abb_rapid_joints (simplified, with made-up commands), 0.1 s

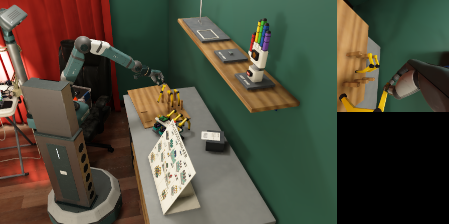R joints 58 21 107 -4 -47, 387 -543 240, -14 -60 -79, 92 -37 12, 1, tips 22 37 123, 15 59 126, 7 45 62. Torso joints 602. Base. Camera -1314 -981 1258, 79 19 -58, 23 -97 0
MoveAbsJ [57.6,21.0,106.9,-4.0,-47.0], v10, fine, tool0;
g_MoveTo 0.7;
Set_thumb [21.9,36.6,123.5];
Set_index [15.4,59.3,126.3];
Set_middle [6.8,45.4,61.9];
Set_torso [601.6];
Set_base [0.0,0.0,0.0];

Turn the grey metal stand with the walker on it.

MoveAbsJ [55.4,21.5,106.7,-4.9,-52.5], v150, fine, tool0;
g_MoveTo 0.0;
Set_thumb [22.1,48.6,118.7];
Set_index [16.6,47.4,122.6];
